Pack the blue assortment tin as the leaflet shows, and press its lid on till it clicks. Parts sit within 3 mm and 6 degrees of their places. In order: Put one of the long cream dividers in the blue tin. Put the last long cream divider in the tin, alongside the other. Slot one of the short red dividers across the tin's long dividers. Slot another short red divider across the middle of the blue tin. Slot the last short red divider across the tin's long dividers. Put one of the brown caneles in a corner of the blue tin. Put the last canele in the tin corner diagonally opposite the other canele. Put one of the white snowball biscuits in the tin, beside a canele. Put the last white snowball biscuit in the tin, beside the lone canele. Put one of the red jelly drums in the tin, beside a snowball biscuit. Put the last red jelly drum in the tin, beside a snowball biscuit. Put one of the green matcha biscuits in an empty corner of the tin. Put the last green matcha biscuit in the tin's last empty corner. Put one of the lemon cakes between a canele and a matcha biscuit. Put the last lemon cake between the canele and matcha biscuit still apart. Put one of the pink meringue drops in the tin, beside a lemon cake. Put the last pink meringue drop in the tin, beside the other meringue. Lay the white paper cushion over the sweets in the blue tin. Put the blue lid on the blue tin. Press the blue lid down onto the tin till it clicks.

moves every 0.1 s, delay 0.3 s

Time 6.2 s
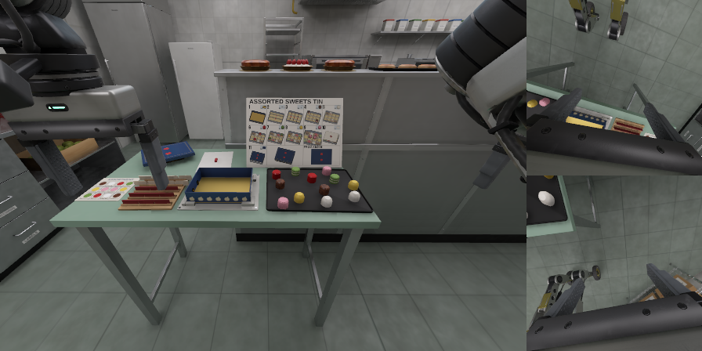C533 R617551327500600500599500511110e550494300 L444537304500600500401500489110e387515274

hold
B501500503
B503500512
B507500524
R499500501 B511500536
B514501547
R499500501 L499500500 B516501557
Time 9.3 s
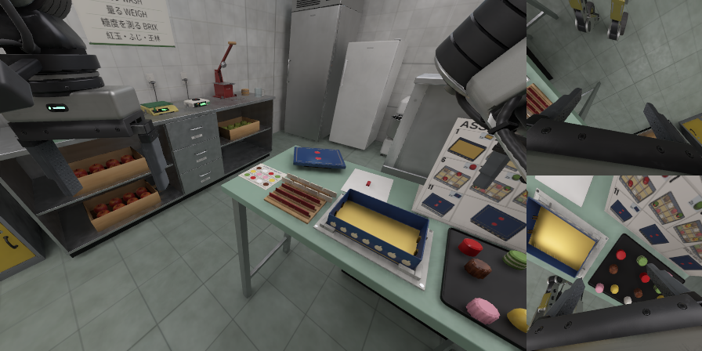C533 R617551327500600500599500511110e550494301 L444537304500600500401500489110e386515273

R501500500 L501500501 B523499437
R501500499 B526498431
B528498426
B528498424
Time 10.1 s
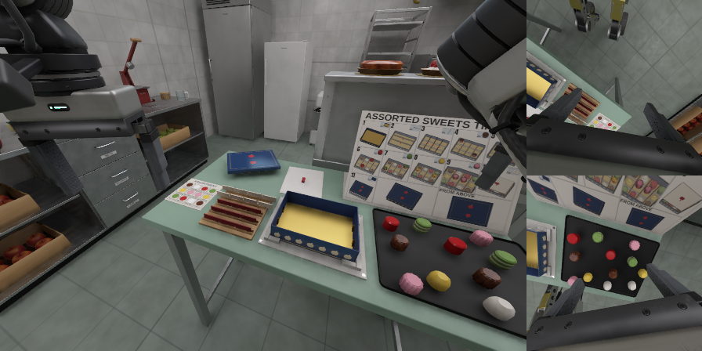C533 R617551327500600500599500511110e548494300 L444537304500600500401500489110e386515269

B521499443
B518500452
R499499500 L499500499 B514500462
R499499501 B509499474
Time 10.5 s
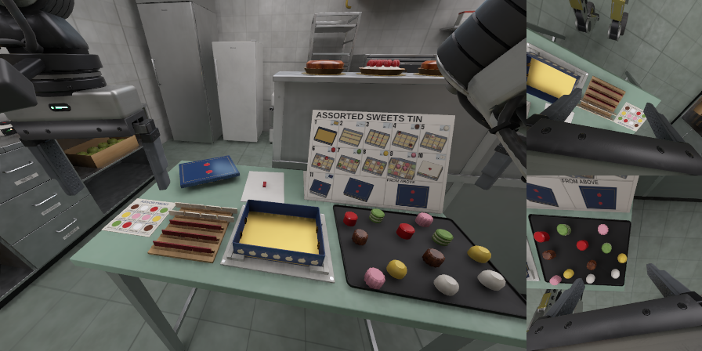C533 R617551327500600500599500511110e549494300 L444537304500600500401500489110e386515270

L499500499 B504499487
R499500500
hold
hold
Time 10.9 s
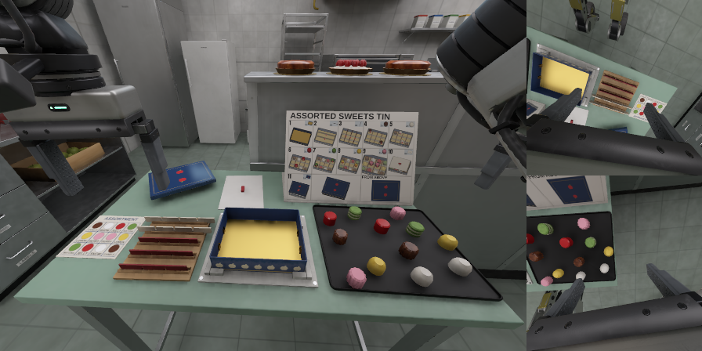C533 R617551327500600500599500511110e550494300 L444537304500600500401500489110e386515273

hold
hold
hold
hold
L502500500500500499500
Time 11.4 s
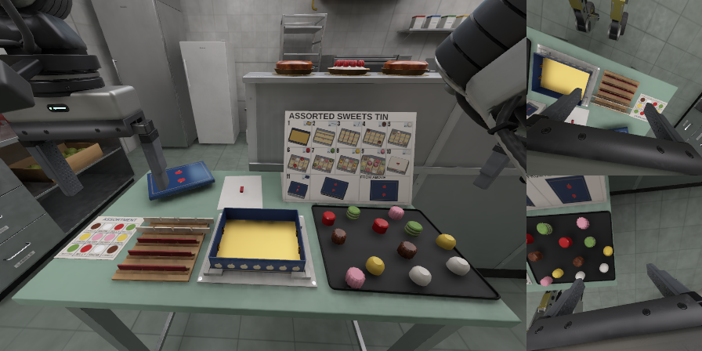C533 R617551327500600500599500511110e550494300 L444537304500600500401500489110e387515274

L505501499499500497500
L509503498497500495500
L514504497496500492500
L519504495495500488500
L523503493493499485500e498507500
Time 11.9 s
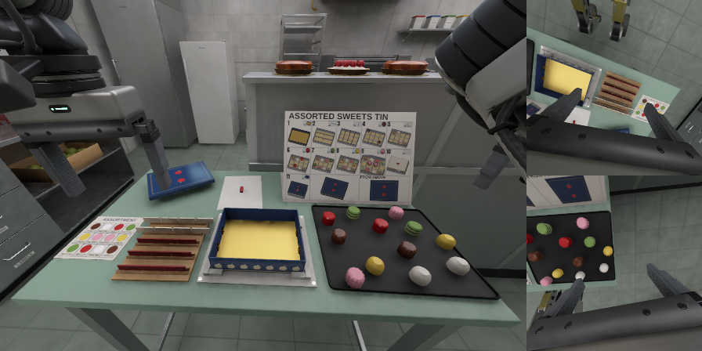C533 R617551327500600500599500511110e550494300 L445538304503600499401503489110e387515274

L527502493491499483500e499507501
L531499492490498481500e499511502
L534495491488496478500e499514502
L536490490486495476500e498515501
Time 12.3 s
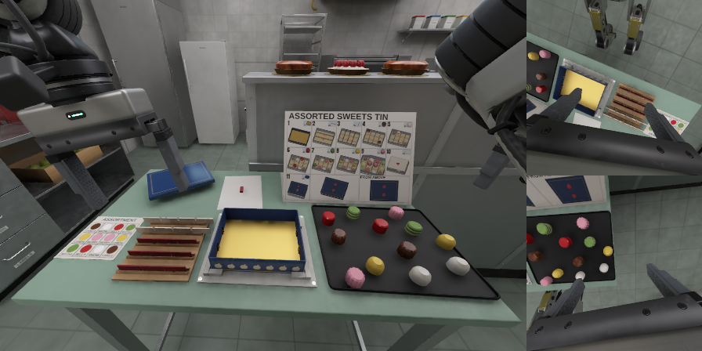C533 R617551327500600500599500511110e550494300 L454539301522597490403520488110e386518274

L537484491483494474500e498517501
L537477494481492472500e499516501
L535470498478490470500e498520500
L530464504475488469500e498522500
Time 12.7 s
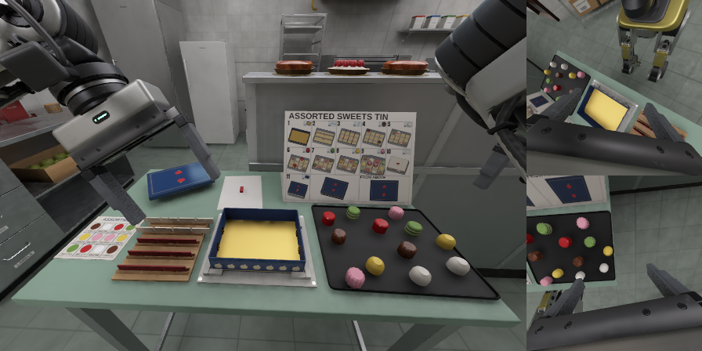C533 R617551327500600500599500511110e550494300 L469536297553581475415548476110e386524275

L524458512472486469500e499521499
L517455522469484469500e499522498
L508454533466482469500e499523497
L497458546462481469500e498524495
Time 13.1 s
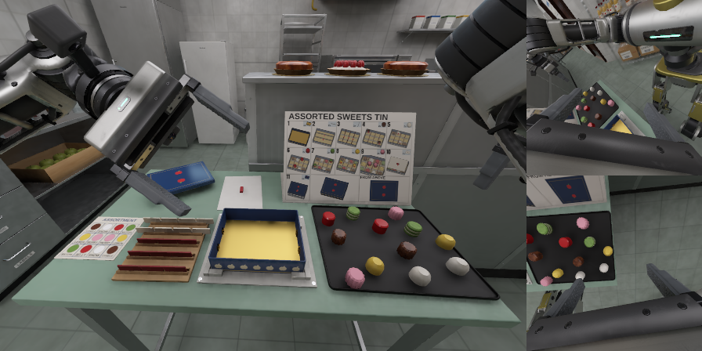C533 R617552327500600500599500511110e550494300 L483523298585539465448565444110e386532276

L487464557459481470500e498524494
L477477567457480471500e499525493
L467492575454480473500e499527491
L459510579451480474500e499525490
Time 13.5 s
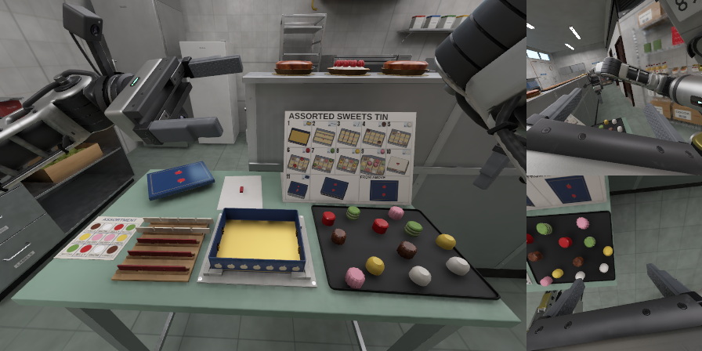C533 R617551327500600500599500511110e550494300 L485504314597482485493538408110e385541274

L456529578450481475500e499523490
L458545572450482478500e500519492
L467553562452484483500
L483552549456487489500
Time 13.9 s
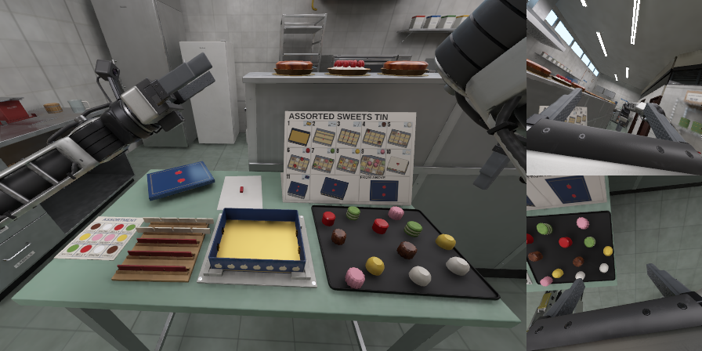C533 R617551327500600500599500511110e550494300 L470503346580453538523466409110e385551271

L501543537461490496500e506486513
L513533526465492502500e508474519
L516528515469494507500e508467519
L511527507470493510500e508463517
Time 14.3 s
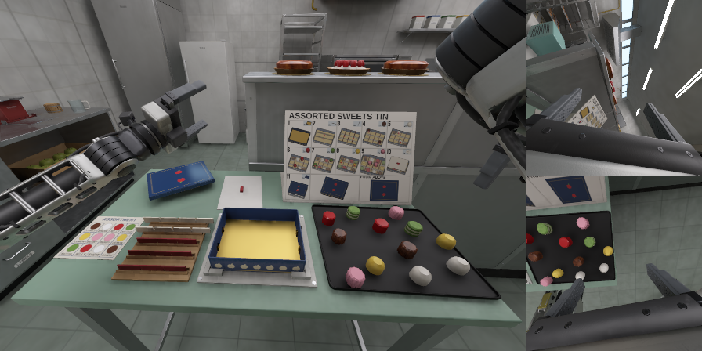C533 R617551327500600500599500511110e550494300 L459525370559478578525413458110e385555270

L501529501469491511500e507463513
L489531496468490509500e505463509
Re500501500 L477534491466487506500e503469504
L470536487466485504500e502478501
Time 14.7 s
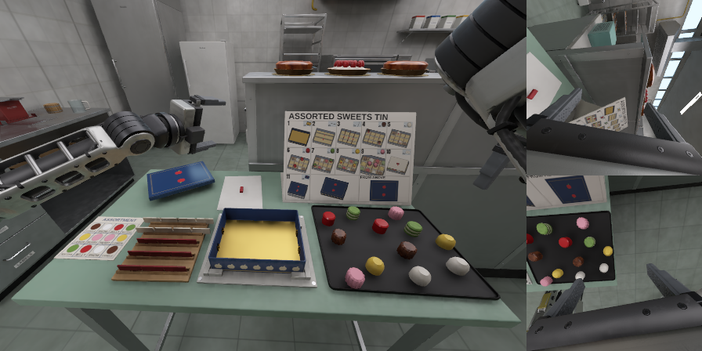C533 R617551327500600500599500511110e550494300 L464537376549523584536407505110e389543278

L468536483467484503500e504485503
L468535480469484503500
L470532478472485504500
L472530477474486504500
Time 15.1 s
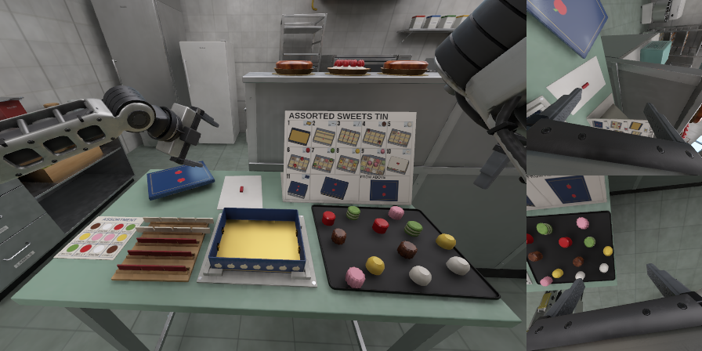C533 R617551327500600500599500511110e550494300 L454552372531565569536425555110e390529280

L476525477476487504500
L479520476478488504500
L482515477481489504500
L484511478483491504500
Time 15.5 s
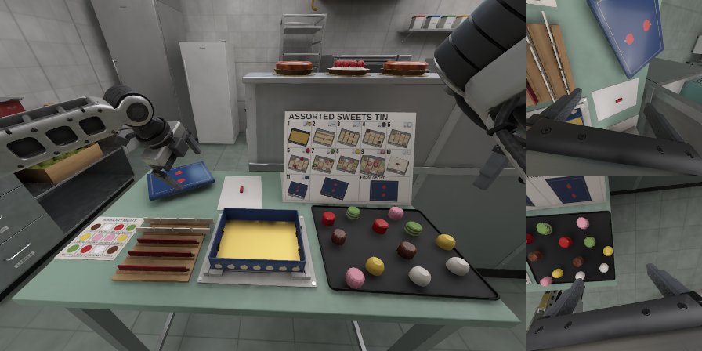C533 R617552327500600500599500511110e550494300 L441566362514590542523456587110e392528281

L487508480485492504500
L489506483487493503500
L492504486490495502500
L494502488492496502500
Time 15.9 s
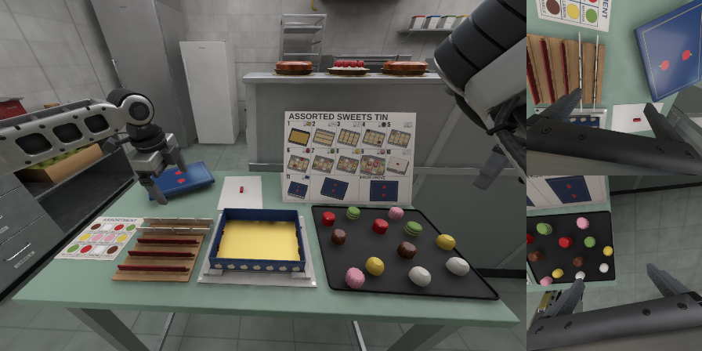C533 R617552327500600500599500511110e550494300 L434572352505599516510483598110e393527282

L495501491494497502500
L497501495496498501500
hold
hold
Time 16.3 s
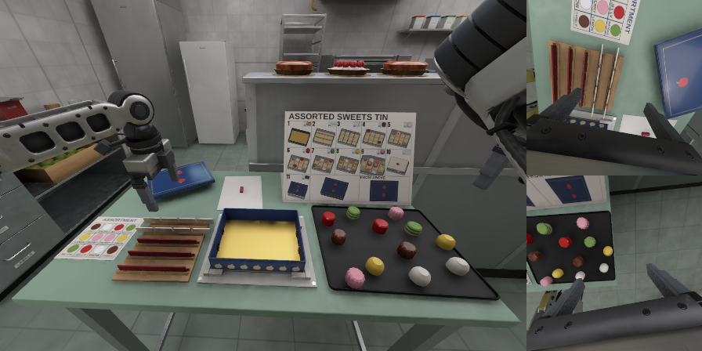C533 R617552327500600500599500511110e550494300 L431573346500600502503498600110e394527283

hold
L500506500500500500460
L500513500500501500460
L500523500500501500460
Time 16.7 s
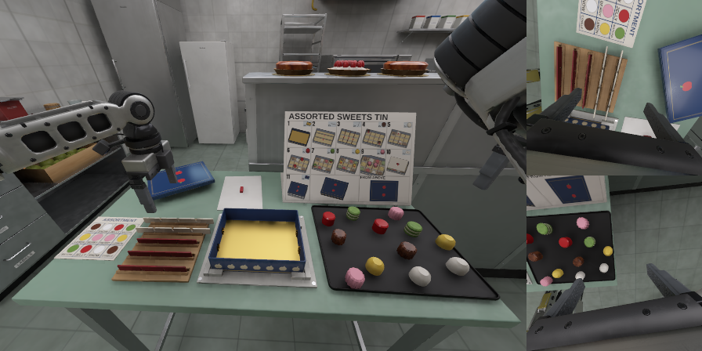C533 R617552327500600500599500511110e550494300 L430574345500600500502500600110e394527283

L500529500500500500460
L500525500500500500466
L500517500
L500508500
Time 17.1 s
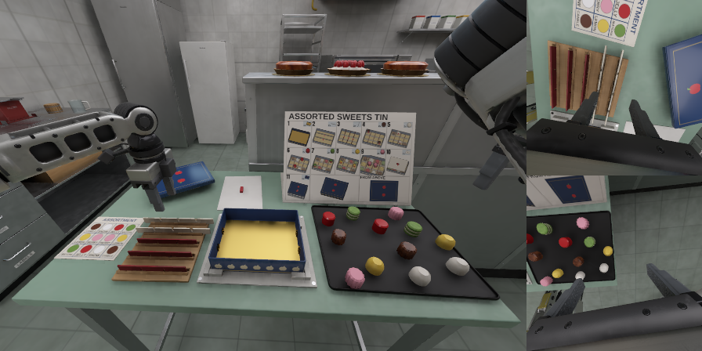C533 R617552327500600500599500511110e550494300 L430581345500600500502500600041e394530283

hold
L500500500
hold
L500501500
